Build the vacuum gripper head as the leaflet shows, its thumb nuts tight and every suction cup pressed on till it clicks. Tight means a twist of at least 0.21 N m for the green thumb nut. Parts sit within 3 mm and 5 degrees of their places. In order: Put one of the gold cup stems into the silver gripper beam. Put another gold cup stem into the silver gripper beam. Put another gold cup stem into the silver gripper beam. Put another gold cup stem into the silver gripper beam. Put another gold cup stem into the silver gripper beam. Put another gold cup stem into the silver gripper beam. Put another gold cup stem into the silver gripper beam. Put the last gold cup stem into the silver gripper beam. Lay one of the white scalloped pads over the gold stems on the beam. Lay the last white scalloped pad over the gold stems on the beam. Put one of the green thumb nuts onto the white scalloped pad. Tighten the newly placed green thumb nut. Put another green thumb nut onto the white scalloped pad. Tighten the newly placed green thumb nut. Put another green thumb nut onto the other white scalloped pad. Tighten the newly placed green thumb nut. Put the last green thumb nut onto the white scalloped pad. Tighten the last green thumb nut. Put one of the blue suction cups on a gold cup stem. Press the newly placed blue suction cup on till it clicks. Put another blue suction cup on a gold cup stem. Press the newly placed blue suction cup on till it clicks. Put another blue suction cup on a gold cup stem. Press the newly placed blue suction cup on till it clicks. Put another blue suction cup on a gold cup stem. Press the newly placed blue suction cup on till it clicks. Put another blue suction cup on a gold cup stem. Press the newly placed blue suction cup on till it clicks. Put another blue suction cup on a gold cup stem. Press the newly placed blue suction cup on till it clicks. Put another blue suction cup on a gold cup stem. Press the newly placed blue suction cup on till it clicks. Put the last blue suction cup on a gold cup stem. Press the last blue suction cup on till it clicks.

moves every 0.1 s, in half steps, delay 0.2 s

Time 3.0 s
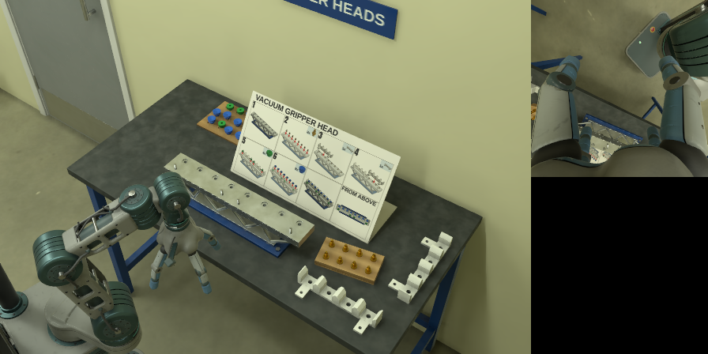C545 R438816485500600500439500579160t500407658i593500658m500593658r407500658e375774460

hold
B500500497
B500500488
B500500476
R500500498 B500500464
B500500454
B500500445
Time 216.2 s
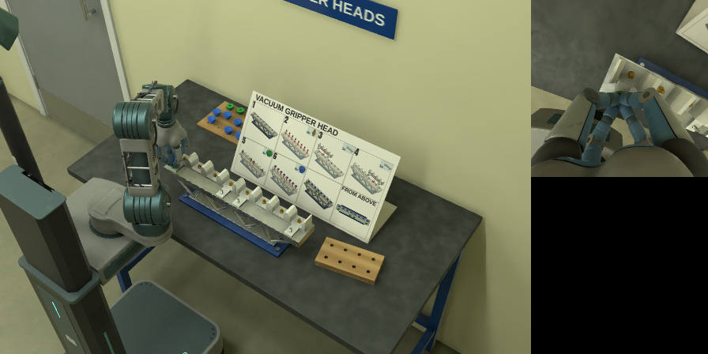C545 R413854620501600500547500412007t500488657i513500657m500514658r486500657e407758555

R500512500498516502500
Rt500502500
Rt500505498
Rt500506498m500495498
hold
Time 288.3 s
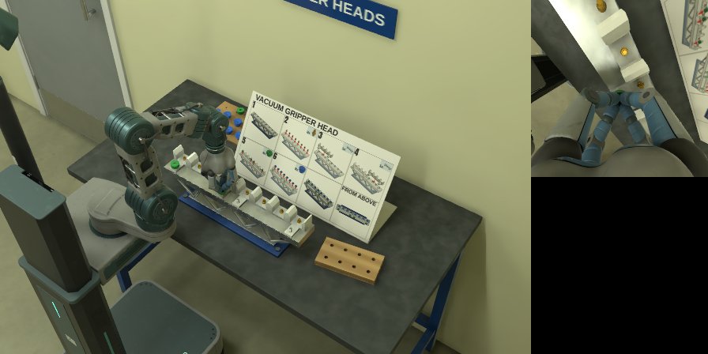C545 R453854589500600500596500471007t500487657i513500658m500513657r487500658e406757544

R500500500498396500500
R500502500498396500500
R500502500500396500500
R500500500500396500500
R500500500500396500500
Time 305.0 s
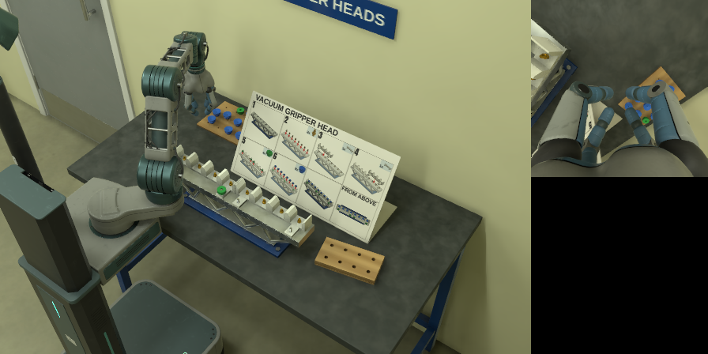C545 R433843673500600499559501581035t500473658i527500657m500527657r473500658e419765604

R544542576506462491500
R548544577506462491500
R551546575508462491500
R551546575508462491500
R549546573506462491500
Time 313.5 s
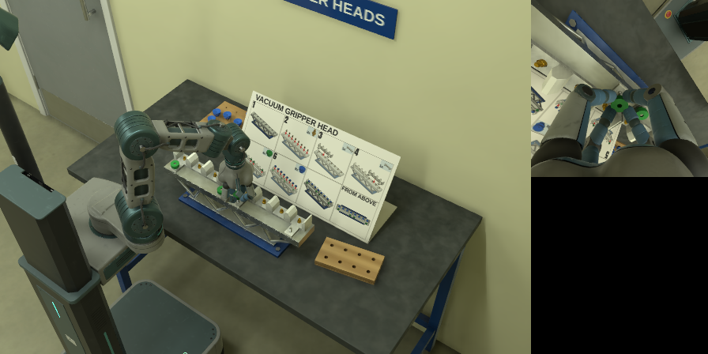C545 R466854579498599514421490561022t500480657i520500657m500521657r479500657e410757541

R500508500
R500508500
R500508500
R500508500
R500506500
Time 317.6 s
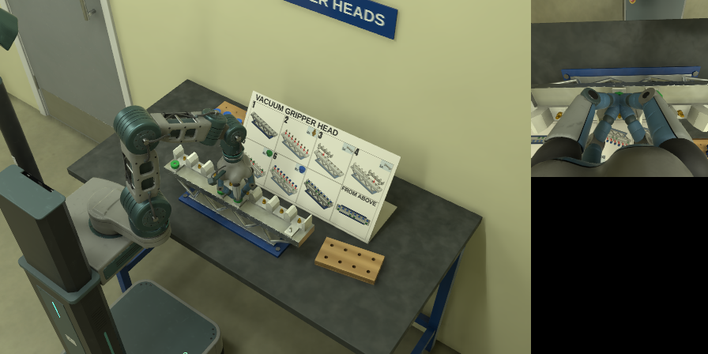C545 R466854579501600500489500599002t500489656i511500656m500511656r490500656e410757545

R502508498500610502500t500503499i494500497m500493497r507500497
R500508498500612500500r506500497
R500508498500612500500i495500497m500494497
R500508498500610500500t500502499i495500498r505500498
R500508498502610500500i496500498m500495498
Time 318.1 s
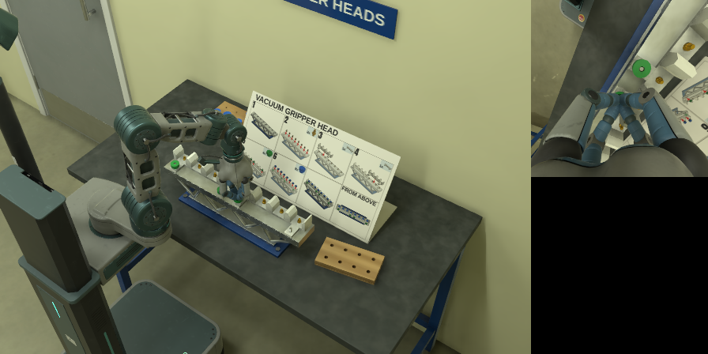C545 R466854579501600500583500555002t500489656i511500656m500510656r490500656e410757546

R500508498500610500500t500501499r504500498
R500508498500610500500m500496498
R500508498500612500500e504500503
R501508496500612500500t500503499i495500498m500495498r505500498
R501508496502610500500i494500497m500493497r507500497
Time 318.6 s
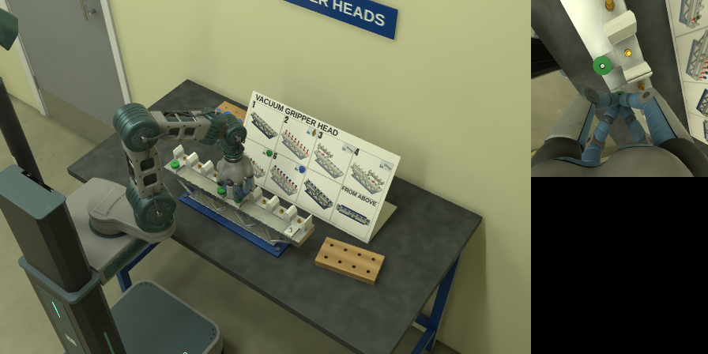C545 R466854579501600500592499461003t500488656i511500656m500510656r489500656e410757547

R500508498502610500500t500504498i493500496m500492496
R500508500500610500500m500493496
R500508500500612502500i494500497m500494497r506500497
R500508500500612500500t500503499
R500508500500610500500e498500508
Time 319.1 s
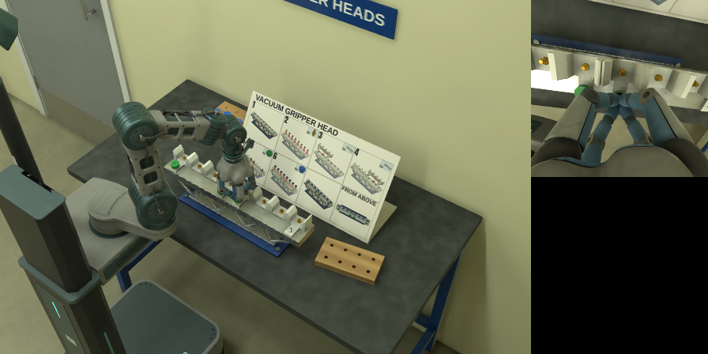C545 R466854579500600500518500402002t500489656i511500656m500510656r490500656e409756549

R500508500500600500500e499500506
R500506500500580500500e498500508
R500506500500554500500e498500508
R500506498500526500500i495500498e501500504
Rt500502499m500495498r505500498e504500503
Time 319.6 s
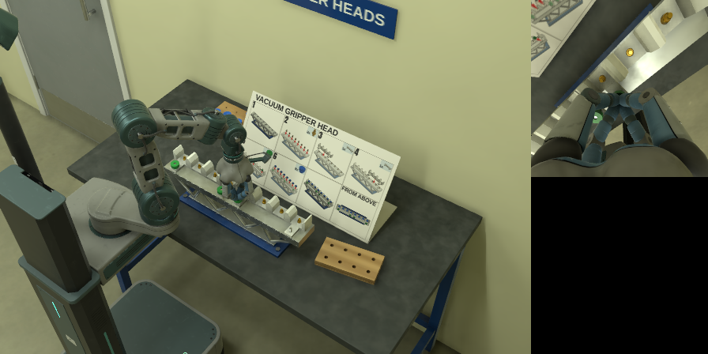C545 R466854579500600500439500421002t500489656i511500656m500510656r489500656e408756551

Ri496500498
hold
Rm500496498r504500498
R502500500t500502499
R502492500498496500500
R502492500500476500500t500502499
R500494500500452500500t500499501i502500501m500502501r498500501
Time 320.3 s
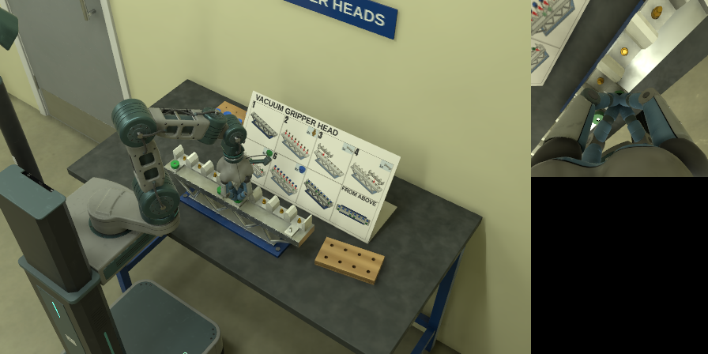C545 R466854579500600500434500425003t500488656i511500656m500511656r489500656e407756552

R500500498500422500500
R500500500500402500500t500499501i501500501
R500500500500392500500
R500500500500390500500
R500500500500390500500e507502485
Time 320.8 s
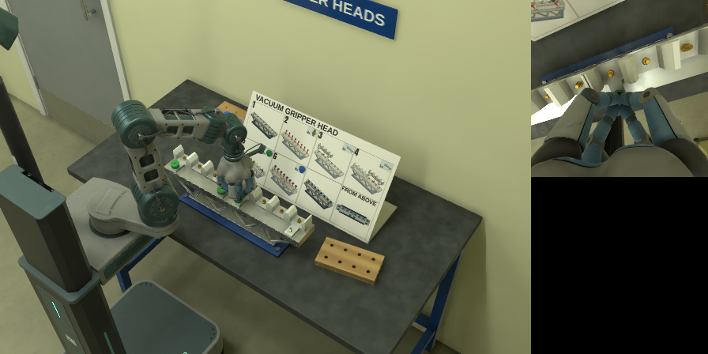C545 R466853579500600500489500401007t500487657i513500657m500513657r487500657e408756550

R500500500500390500500e507502485
R500500498500390500500
R500500500500390500500
R500502502500390500500
R500500500500392500500
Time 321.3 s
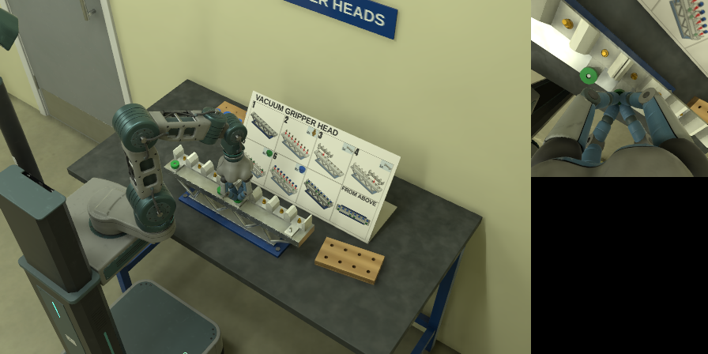C545 R466853579500600500578500437007t500487658i513500657m500513657r487500657e409757547

R500500500500390500500
R500500500500390500500
R500500500500390500500
R500500500498390500500
R500500500498390500500
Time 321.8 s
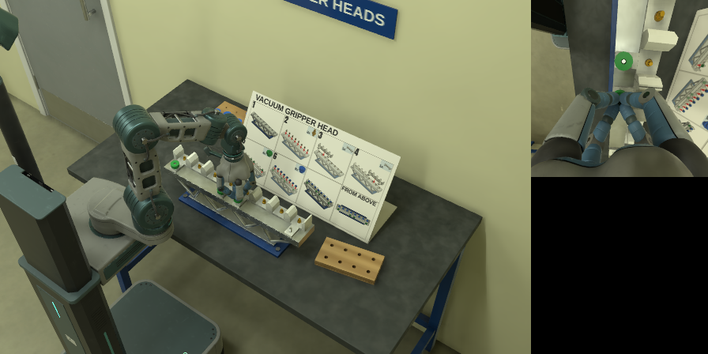C545 R466853579500600500595499531007t500487658i513500657m500513657r487500657e410757546

R500500500500390500500
R500500500500390500500
R500500500500392500500
R500500502498390500500
R500500500498390500500
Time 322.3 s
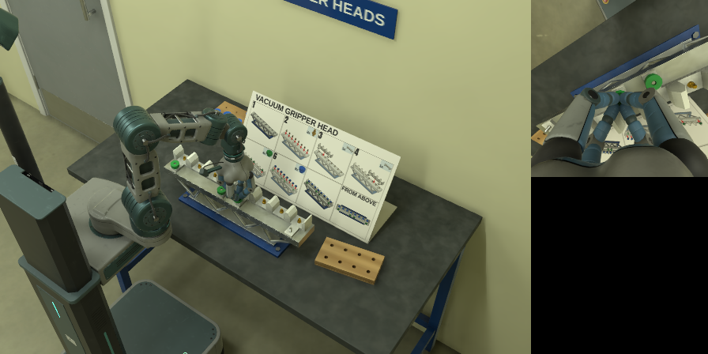C545 R466853579500600500525500597007t500487658i513500657m500513657r487500657e410757545

R500500500500390500500
R500500500500390500500
R500500500500390500500
R500500500500390500500
R500500500500390500500
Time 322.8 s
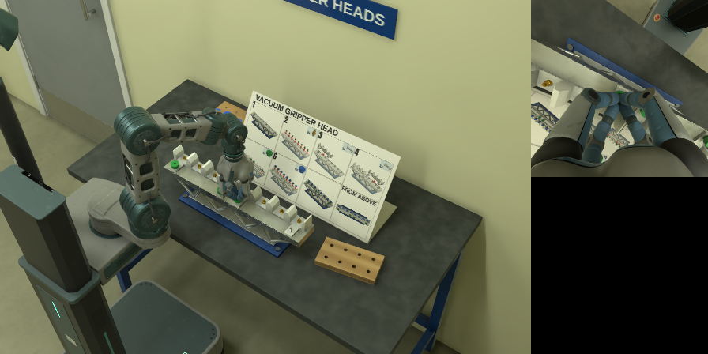C545 R466853579500600500432500574007t500487658i513500657m500513657r487500657e411757545

R500500500500394500500
R500500500500412500500
R500500500500432498500
R500504500500462498500
R498508500
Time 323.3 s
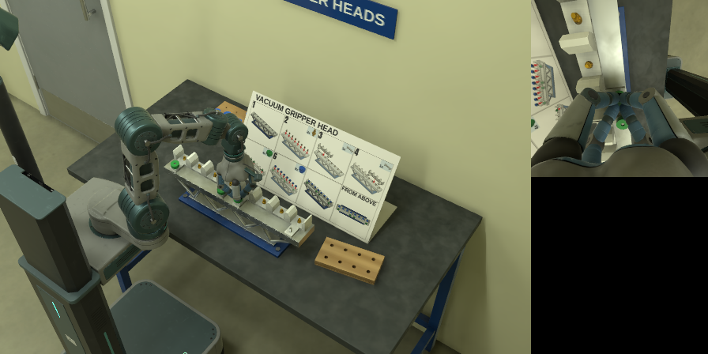C545 R466853579500600500400500493007t500487658i513500657m500513657r487500657e411757544

R500510500
R500510500500504500500
R500512500500524500500e507504497
R500512500500548502500
R500512500500574502500
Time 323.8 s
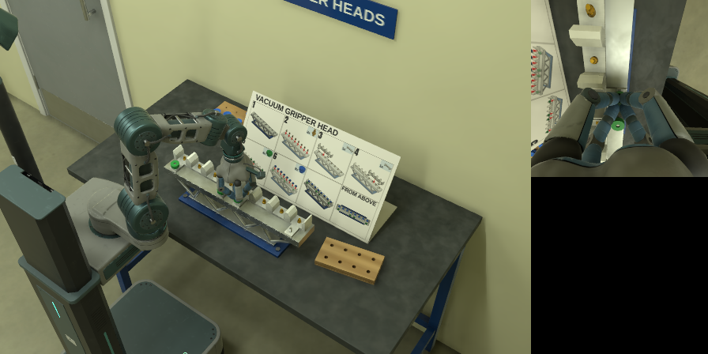C545 R466854579501600500401501485007t500487657i513500657m500513657r487500657e411757544

R500512500500594502500
R500510500500604500500
R500510500500606500500
R500510500500608500500
R500510500500608502500i500500501m500500501r500500501
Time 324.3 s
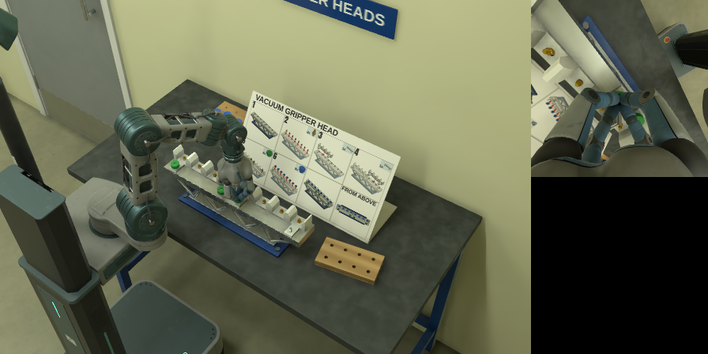C545 R466854579501600500417500555007t500487657i513500657m500513657r487500657e411757544

R502510498500606502500
R502510498500606500500
R500512498500606500500e504502501
R502512498500606500500r499500500e506502499
R502512498500606502500
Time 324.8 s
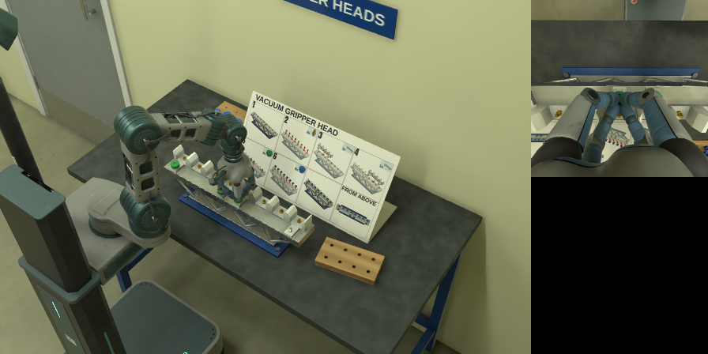C545 R466854579501600500496500600007t500487657i513500658m500513658r487500658e411757545

R502512498500608502500
R500512498500608500500
R500512498500608500500
R500512498500606502500
R500512498500606502500
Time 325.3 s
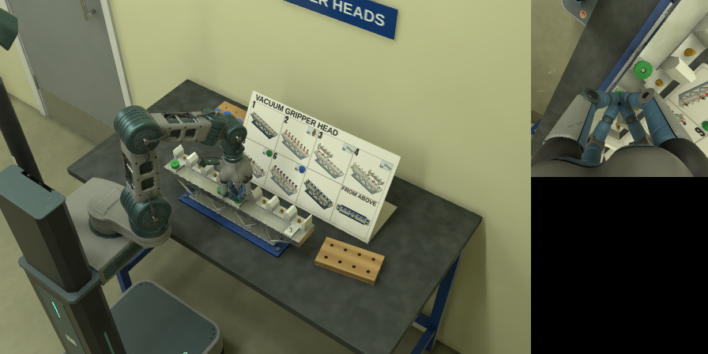C545 R466854579501600501579499562007t500487657i513500658m500513658r487500657e411757545

R500512498498606502500
R500512498498608502500
R501512496500608502500i501500500m500501500e504500503
R501512496500606500500
R499510496500606500500
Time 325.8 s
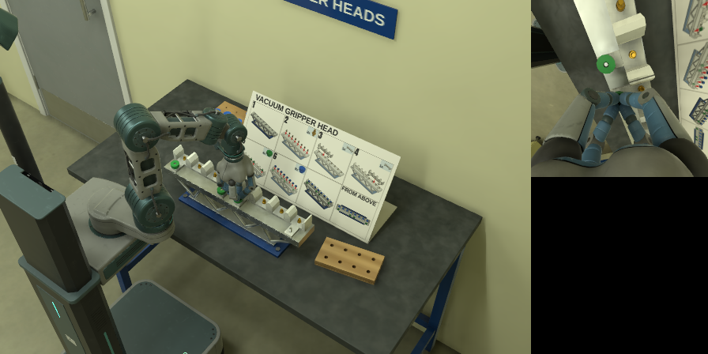C545 R466854580500600500596500472007t500487657i513500658m500513658r487500657e410756547

R500510498500608502500
R500510498500608502500
R498510498498606500500
R498510498498606500500
R498510498500606500500e501500506
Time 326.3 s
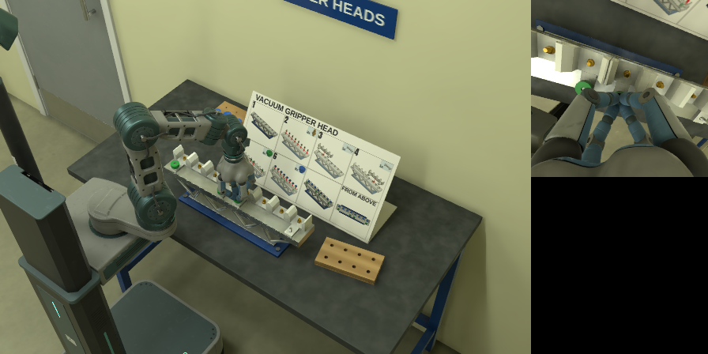C545 R466854579500600501543501409007t500487657i513500657m500513657r487500657e409756548

R498510498500606502500e503500507
R498510498500604502500r498500501e500500510
R498510498500588502500
R498510498500566500500
R498510498498538500500
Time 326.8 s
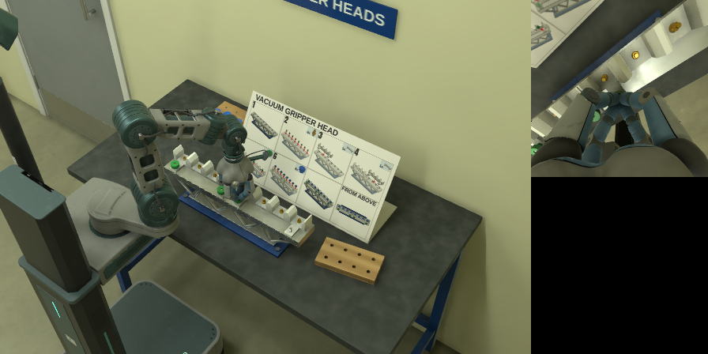C545 R466854579500600501446501416007t500487657i513500657m500513657r487500657e408756550

R500510498498516502500
hold
hold
R498502498
R498494498500498500500
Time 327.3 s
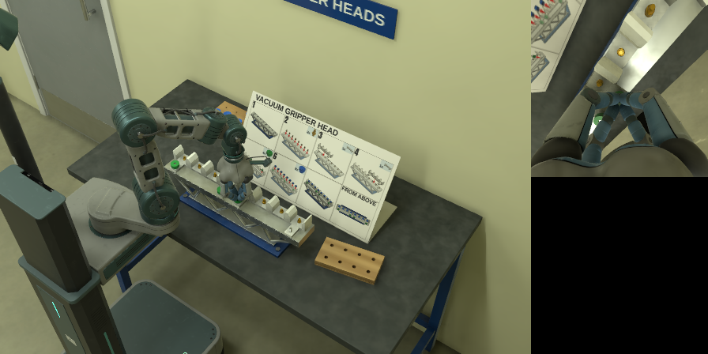C545 R466854579500600500428500430007t500487657i513500657m500513657r487500657e408757552

R500494500500478500500
R500496500500454500500r500500501
R500500500498428500500i499500500r501500500
R500500500500408500500
R500500500500398500500r501500499
